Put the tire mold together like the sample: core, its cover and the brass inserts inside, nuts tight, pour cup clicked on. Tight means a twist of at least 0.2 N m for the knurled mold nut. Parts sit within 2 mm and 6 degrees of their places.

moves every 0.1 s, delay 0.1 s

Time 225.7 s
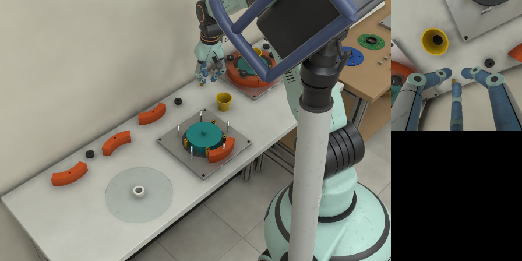C546 R512743548498600502403497525021t500482647i516509647m484509647e544628483

R498505520501518501500
R497507520501518501500
R496509519500518501500
R495509520500518501500
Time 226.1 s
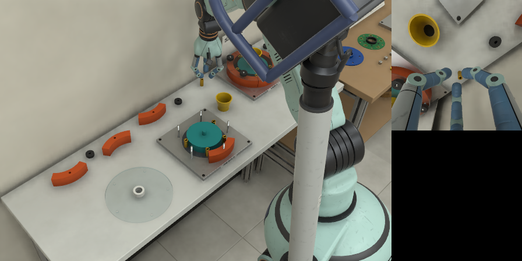C546 R511745557497600503414496551021t500482647i516509647m484509647e543634488

R496509519500516501500
R496510516500513501500
R497511513500509500500
R497510511501507500500
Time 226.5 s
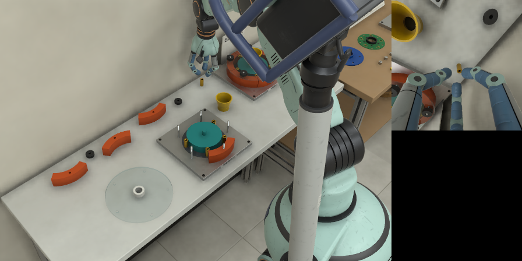C546 R509749564497600502427496569021t500482647i516509647m484509647e542641494

R497509508501504500500
R498509505500502500500
R498507503
R499506502
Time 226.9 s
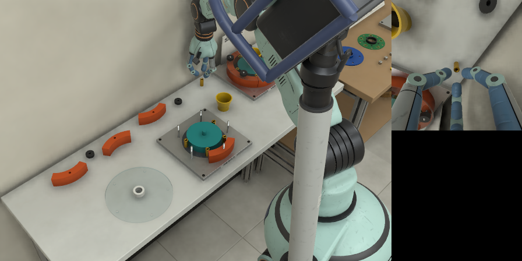C546 R508753567498600503431496573021t500482647i516509647m484509647e541646497

R499504501
hold
hold
R500500500
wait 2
R500501499
R500502499
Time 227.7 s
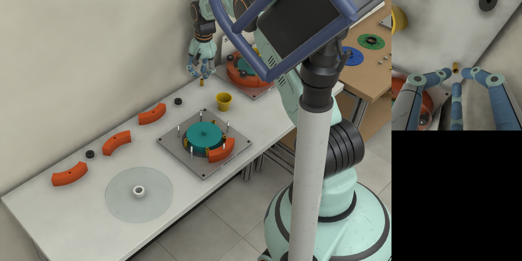C546 R508755568497600503431496572021t500482647i516509647m484509647e540648498

R500504499
R501506500
R501508500
R501508499
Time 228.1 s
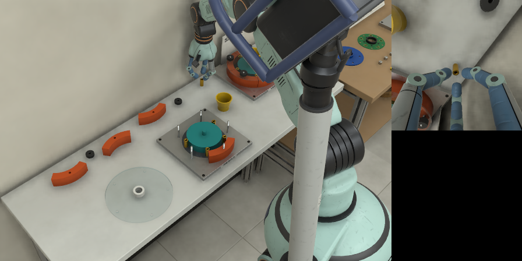C546 R508756568497600503431496572021t500482647i516509647m484509647e540648498

R501508499
R500507500
R500505500
R500504500
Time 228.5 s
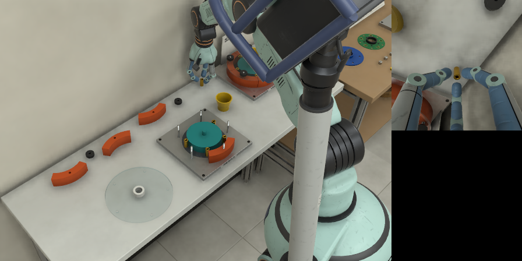C546 R508760567498600503431496572021t500482647i516509647m484509647e540650499

R500504500
hold
hold
hold
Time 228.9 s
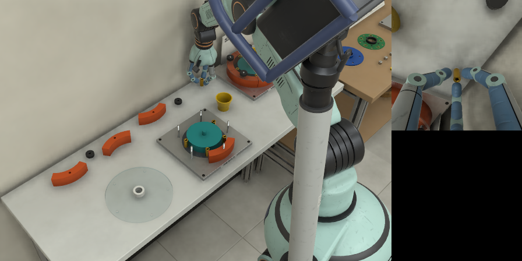C546 R508761567497600503431496572021t500482647i516509647m484509647e539651500

Rt500506500i496498500m505497500
R500500501
R500499501t500506500i496498500m505497500
Rt500506500i495497500m505497500
Rt500506500m505497500
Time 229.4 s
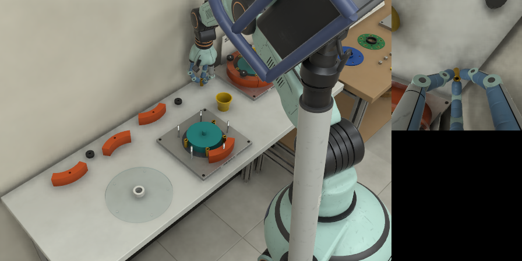C546 R508761568497600503431496572011t500487647i512507647m488507647e540651500

Rt500502499i499499499m503499499
Rt500505496i495497496m507496495
Rt500508495i491495494m510493493
hold
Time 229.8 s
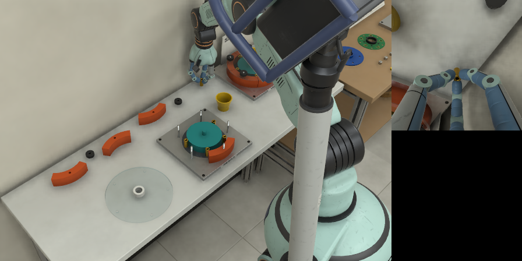C546 R508761568497600503431496572008t500489647i511506646m489507647e540651500

Rm509494495
Rt500507497i492496496
hold
hold
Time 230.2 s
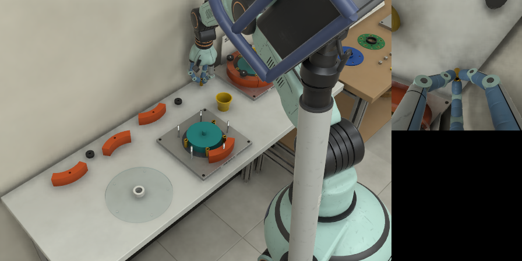C546 R508761568497600503431496572008t500489647i511506646m489506647e540651500

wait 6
R500499500
R500497499
R500494499
R500490499
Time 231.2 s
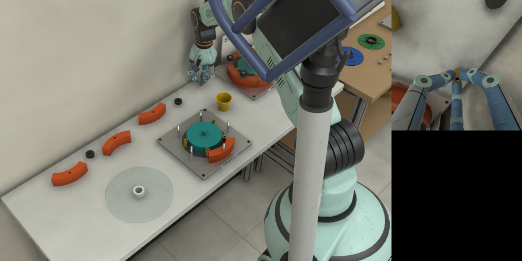C546 R508761567497600503431496572008t500489647i511506646m489506647e540650499

R501487497
R502483495
R502479493500501500500
R503478487500503500500
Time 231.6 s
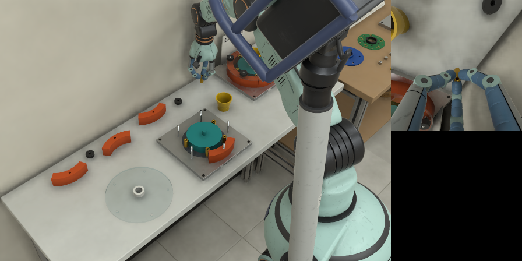C546 R509755566497600503431496572008t500489647i511506646m489506647e540646497

R503479481499505500500
R501482475499508500500
R500485471499511499500i492497497
R498489468498513499500
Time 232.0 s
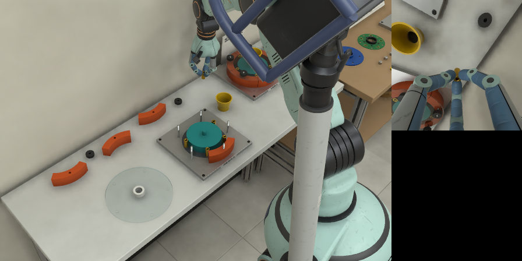C546 R510746558497600503437496578008t500489647i511506646m489506647e542637490

R497492465498516499500
R495494463498518498500
R494496464498518499500
R492499466498518499500
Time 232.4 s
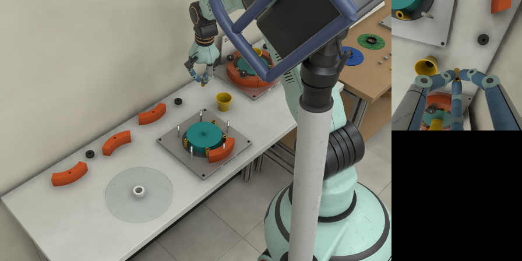C546 R508742543500600502457498590008t500490647i511506647m489506647e542628481

R491500469498518499500
R491500471499518499500
R491499471499518499500
R491500471499518499500
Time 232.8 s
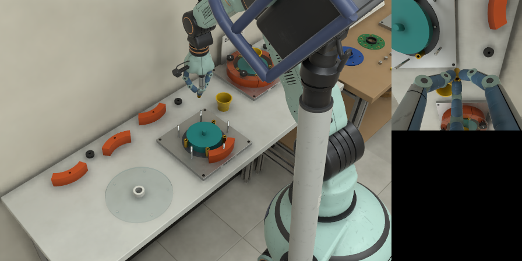C546 R505742529501600500483500598008t500490647i511506647m489506647e541624474

R490501471499519499500
R490502473499518500500
R491503475499516500500
R494505479499513499500
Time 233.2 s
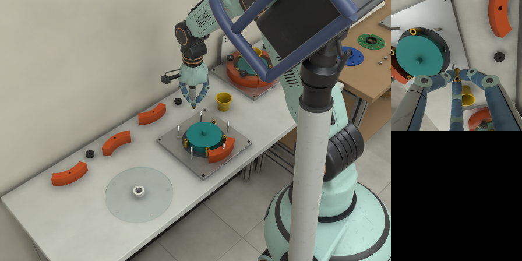C546 R501742517502600499510501599008t500490647i511506647m489506647e540621468

R496507483499510499500
R497508489499508500500
R498508493500505500500
R499508497500502500500
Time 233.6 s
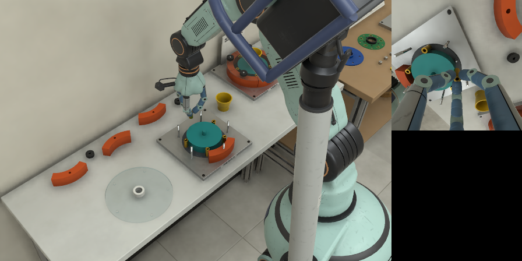C546 R498745509503600497527502596008t500490647i511506647m489506647e538621466

R499508500
R500506501
R500504501
hold
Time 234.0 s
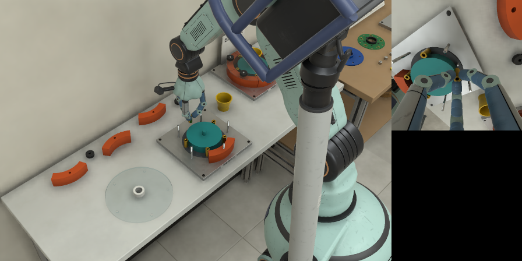C546 R498749509503600497528502596008t500490647i511506647m489506647e537622468

R500501500
R500501500
hold
hold
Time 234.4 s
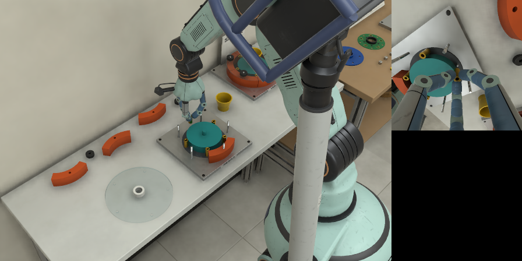C546 R498749509503600497528502596008t500490647i511506647m489506647e536622468

hold
R500500501
Ri491497496
R501502500
R501503500
R501503501
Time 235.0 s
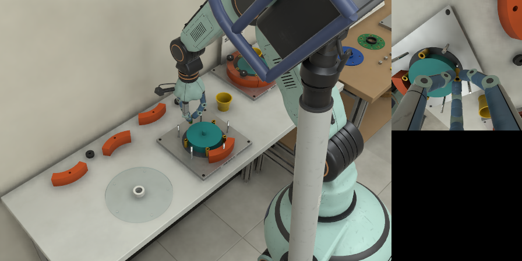C546 R498750509503600497528502596008t500490647i510507647m489506647e536622468

R500504501
R500504500
R500504500
R500504500
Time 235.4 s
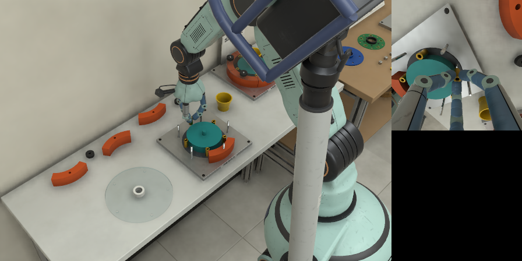C546 R498751509503600497528502596008t500490647i510507647m489506647e536623469

R500504500
R500504500
R500504501
R500503500t500506497i492496496
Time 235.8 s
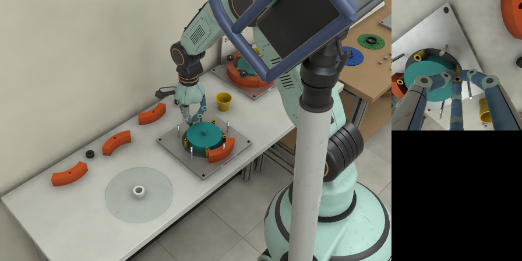C546 R498753509503600497528502596008t500490647i510507647m489506647e535624470

R500502500
R500501499
hold
hold
hold
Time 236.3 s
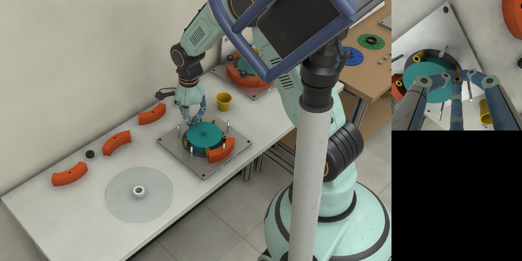C546 R498754509503600497528502596008t500490647i510507647m489506647e535625470

hold
R500501500
hold
R500502500
hold
R500501500
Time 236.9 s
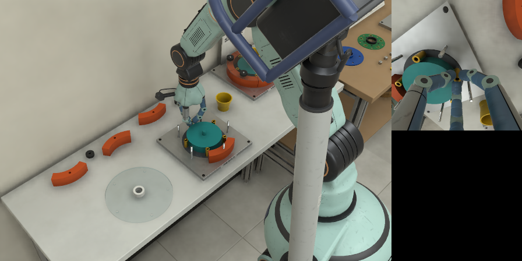C546 R498755509503600497528502596008t500490647i510507647m489506647e534625470

R500501500
R500502500i492495495m511495494
R500502500
R500500500
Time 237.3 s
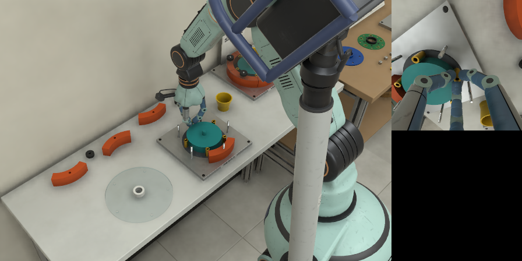C546 R498755509503600497528502596007t500490647i510506646m489506647e534625471

hold
hold
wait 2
Rt499506497i492497496
Rt500505498i494498497m508495496
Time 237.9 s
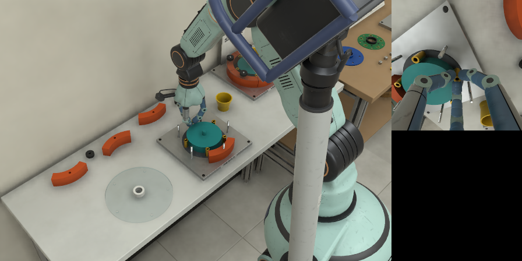C546 R498755509503600497528502596007t500490647i510506646m489507647e534625471

Rt500502499i498499499m503498499
R501499500t500499500i501500500m499501500
Rt500497500i503501500m497502500
R500500500t500496500i503502500m497502500
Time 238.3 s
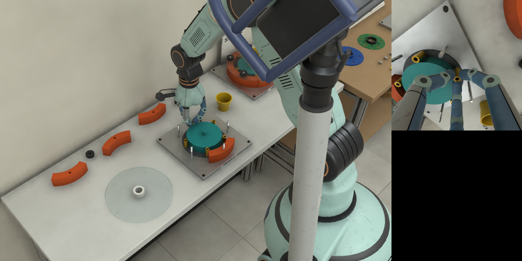C546 R499755509503600497528502596010t500488647i512507647m488507647e534625470

hold
Rt500497500i500501500m499500500
hold
Ri500499500
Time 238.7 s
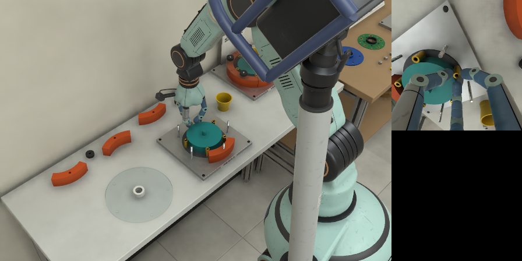C546 R499755509503600497528502596016t500484647i514508646m486509647e534625470

Ri501500500
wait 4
R500499500t500489499i509506500m491505499
R500496500t500484499i514508500m486508499
R499492500501498501500t500486500
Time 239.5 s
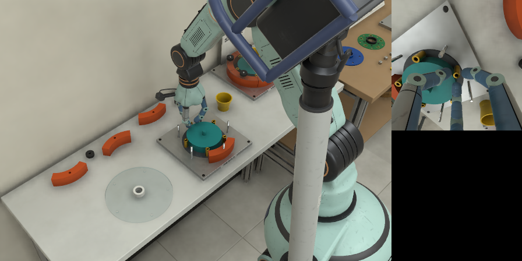C546 R499755509503600497528502596026t500478647i518510646m482510647e534625470

R499489501501496501500
R499486501501493501500i503502500
R498485501501490501500
R496485501501486501500
